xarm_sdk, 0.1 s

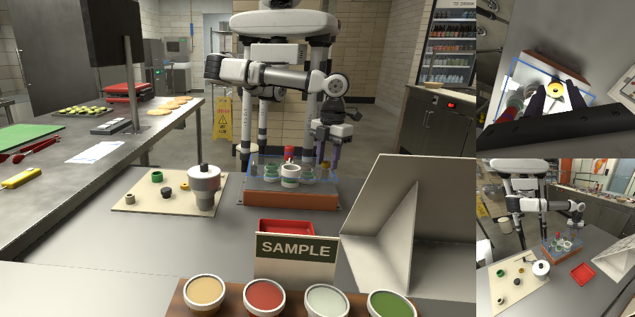R 615 282 106, 0 0 -100, 55 84 0, 40. Base. Camera 1449 338 418, -87 -35 -36, -38 93 1
arm.set_servo_cartesian([614.7, 282.4, 106.0, 179.9, 0.0, 146.8])
arm.set_gripper_position(311)
base.move(0.0, 0.0, 0.0)

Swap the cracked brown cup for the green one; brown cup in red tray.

arm.set_servo_cartesian([614.7, 282.4, 106.0, 179.9, 0.0, 128.8])
arm.set_gripper_position(149)
